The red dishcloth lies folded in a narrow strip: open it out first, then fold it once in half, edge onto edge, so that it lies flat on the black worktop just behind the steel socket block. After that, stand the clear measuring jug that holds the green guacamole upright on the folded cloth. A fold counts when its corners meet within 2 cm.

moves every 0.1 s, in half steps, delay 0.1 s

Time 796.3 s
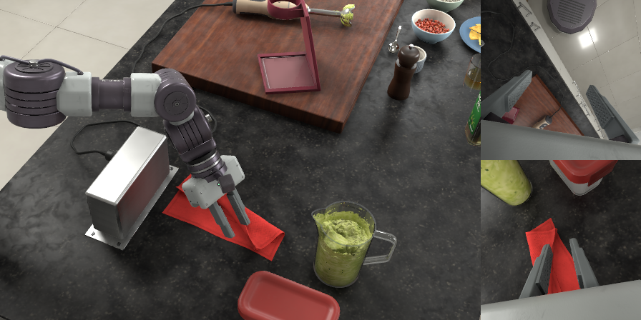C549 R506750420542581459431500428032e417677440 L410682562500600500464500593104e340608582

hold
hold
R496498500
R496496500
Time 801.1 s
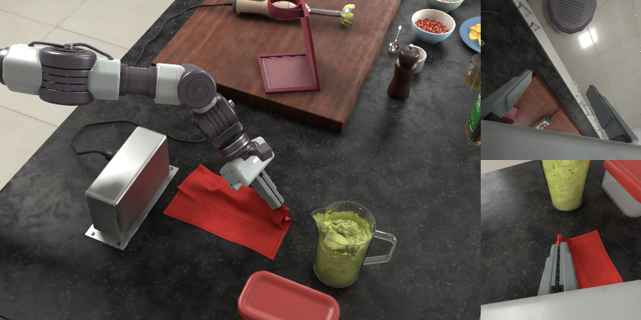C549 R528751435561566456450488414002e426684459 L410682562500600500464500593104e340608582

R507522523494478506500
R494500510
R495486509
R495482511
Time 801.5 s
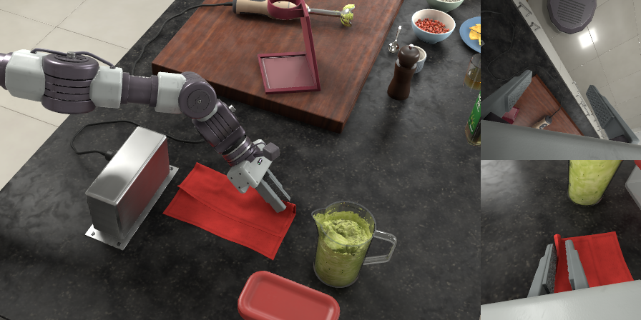C549 R530755439564567461462483409023e426688459 L410682562500600500464500593104e341608582

R488464516505500503500
R472444518510502511500
R449452518517504518500
R433474517523504524500
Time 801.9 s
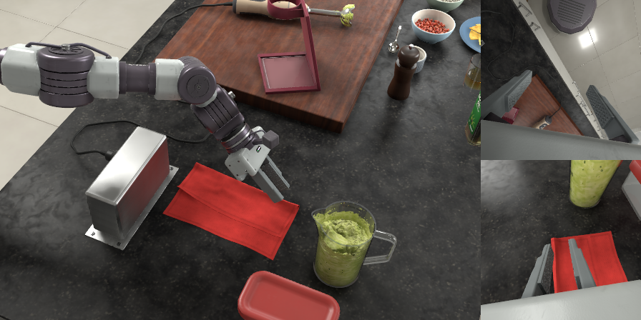C549 R528747442560571464463485408028e425683458 L410682562500600500464500593104e341608582

R422490515525504527500
R422494515525506527500
R421498517524506526500
R421498517523504528500
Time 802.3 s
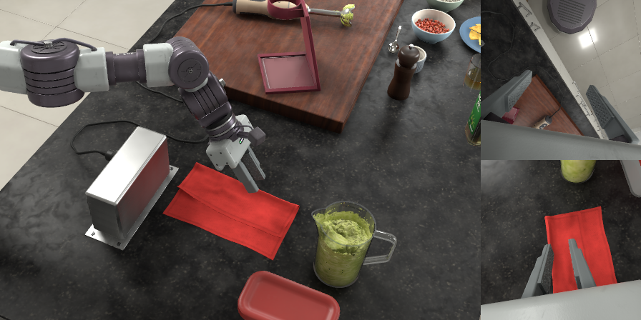C549 R514745445546585475461494408028e422676451 L409682562500600500464500593104e341608582

R420504516522504530500
R417510517521504531500e498488503
R415518516518502532500e502488508
R416522514515500533500e503490511
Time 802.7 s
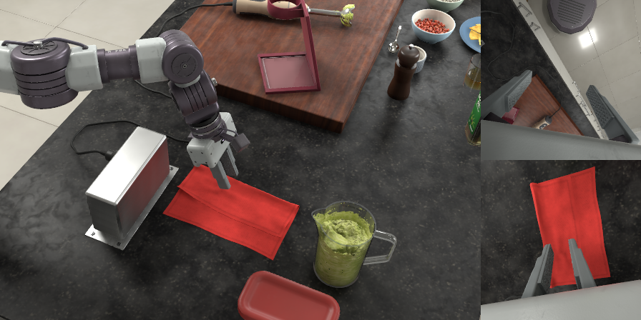C549 R501747448531594486460500408028e420673448 L410682562500600500464500593104e340608582

R416524514515500533500e508496514
R419524513513500532500e508496517
R446514511510500522500
R474504505
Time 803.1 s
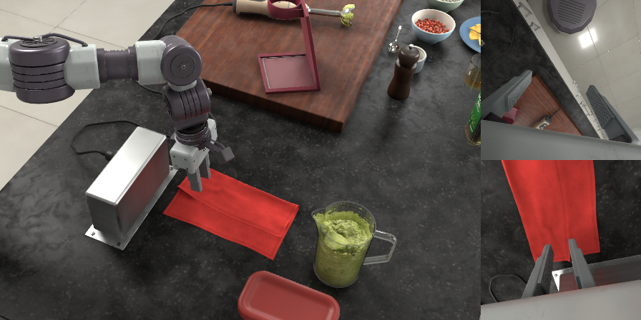C549 R484752451507600497460500408028e420671447 L410682562500600500464500593104e340608582

hold
hold
hold
hold
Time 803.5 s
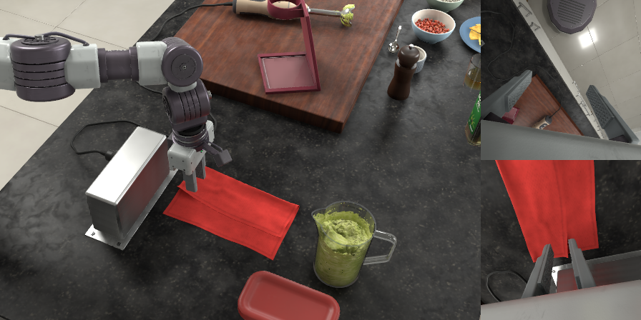C549 R483752451505600498460500408028e420671448 L410682562500600500464500593104e340608582

hold
R496500502
hold
hold
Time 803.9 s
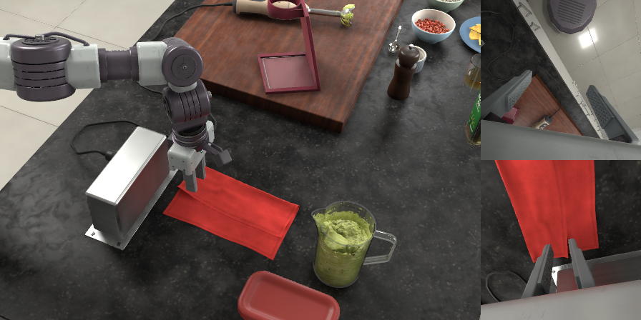C549 R483752451505600498460500408028e420671448 L410682562500600500464500593104e340608582

hold
R489526498500502500500
R483550497501502503500
R485550498
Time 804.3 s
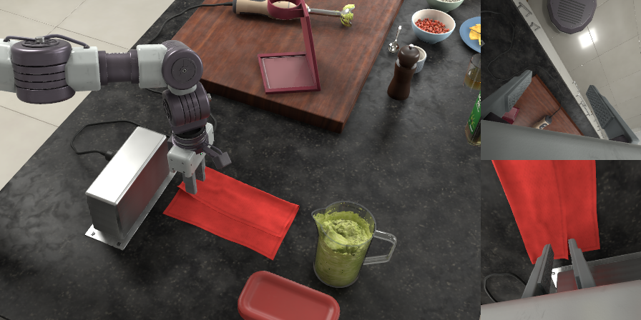C549 R482756451504600498459500409028e420672448 L409682562500600500464500593104e340608582

R493526500502500501493
R499508506
R499502509500500500485
R500500512
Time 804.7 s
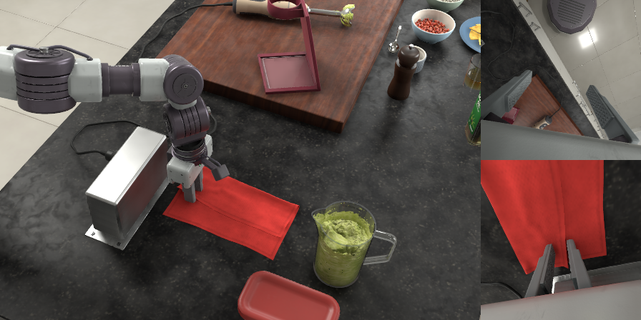C549 R481761451503600499459500409019e420676446 L410682562500600500464500593104e340608582

R501500510498500499493
R501502510500500500493
R499502509
R499500509500500500495
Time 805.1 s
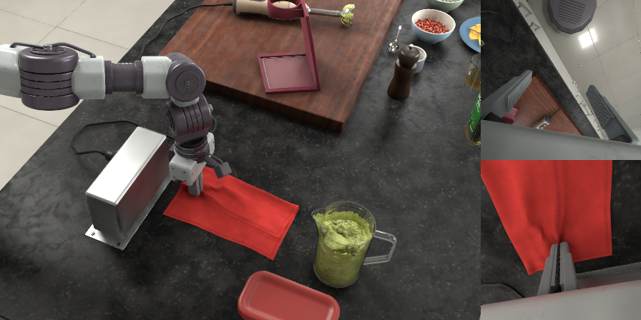C549 R482762453503600498459500409003e421676449 L410682562500600500464500593104e340608582

R498500508
hold
R496496502
R496488502
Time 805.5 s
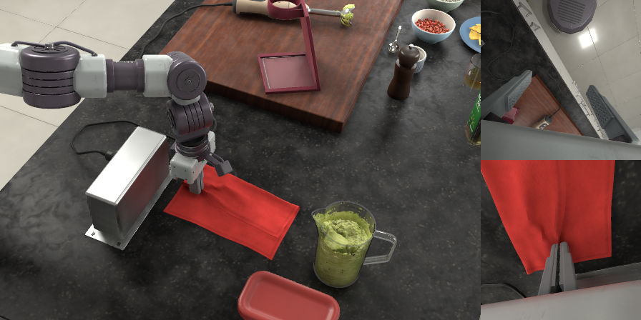C549 R483762454503600498459500409002e422676450 L409682562500600500464500593104e340608582

R496480502
R494482501
hold
hold
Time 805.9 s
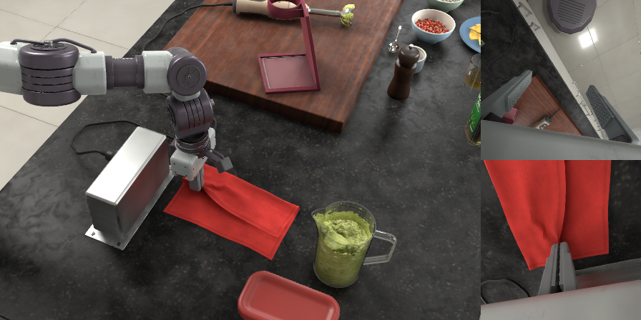C549 R483760454503600499459500409002e422675450 L410682562500600500464500593104e340608582

hold
R509478515494500499500
R523460531485500498500
R534452544481500493500
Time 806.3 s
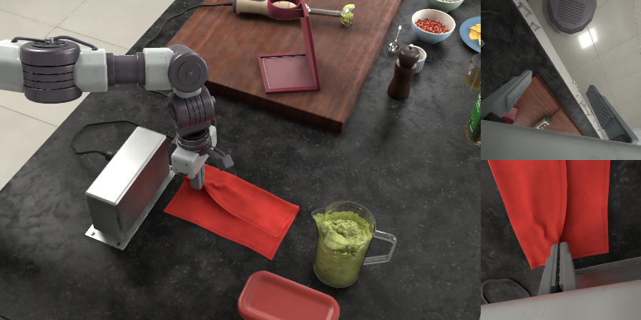C549 R483759454503600498459499409002e422675451 L410682562500600500464500593104e340608582

R536460548480500487500
R538470549479502485500
R538480552480502483500
R537492554481502481500
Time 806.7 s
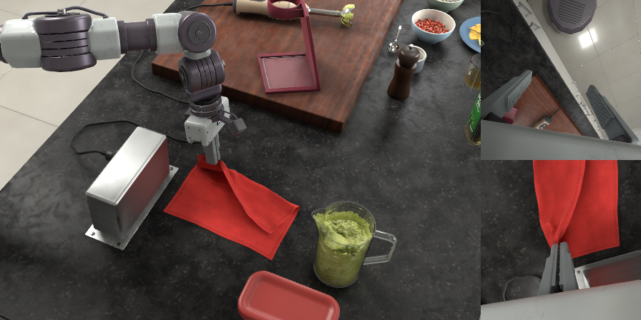C549 R492751464510598484458490410002e426671467 L410682562500600500464500593104e340608582

R537502558482502480500
R535512557483504478500
R534522556484504476500
R531532549485504474500
